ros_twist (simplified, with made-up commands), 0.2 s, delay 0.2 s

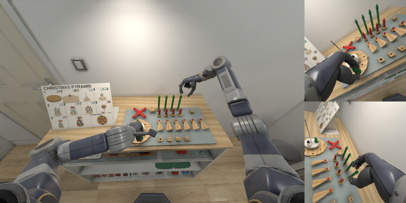R 640 -209 221, -16 14 -98, 67 74 0, 34, tips 15 23 124, 24 71 126, 6 72 126, -10 40 66, -22 39 59. L 391 63 122, 1 -15 -99, -100 -3 0, 12, tips 15 -32 124, 24 -58 126, 6 -60 125, -10 -43 56, -22 -42 51. Base. Camera 118 0 619, 74 1 -67, 1 -100 0

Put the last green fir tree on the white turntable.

right_twist: {linear: {x: 0.000, y: 0.002, z: 0.000}, angular: {x: 0.00, y: 0.00, z: 0.00}}
right_gripper: {position: 0.034}
right_thumb: {thumb_x: 0.000, thumb_y: 0.000, thumb_z: 0.000}
right_index: {index_x: 0.000, index_y: 0.000, index_z: 0.000}
right_middle: {middle_x: 0.000, middle_y: 0.000, middle_z: 0.000}
right_ring: {ring_x: 0.000, ring_y: 0.000, ring_z: 0.000}
right_little: {little_x: 0.000, little_y: 0.000, little_z: 0.000}
left_twist: {linear: {x: 0.034, y: 0.136, z: 0.002}, angular: {x: 0.02, y: -0.01, z: 0.67}}
left_gripper: {position: 0.000}
left_thumb: {thumb_x: 0.000, thumb_y: 0.000, thumb_z: 0.000}
left_index: {index_x: 0.000, index_y: 0.000, index_z: 0.000}
left_middle: {middle_x: 0.000, middle_y: 0.000, middle_z: 0.000}
left_ring: {ring_x: 0.000, ring_y: 0.000, ring_z: 0.000}
left_little: {little_x: 0.000, little_y: 0.000, little_z: 0.000}
cmd_vel: {linear: {x: 0.000, y: 0.000}, angular: {z: 0.00}}
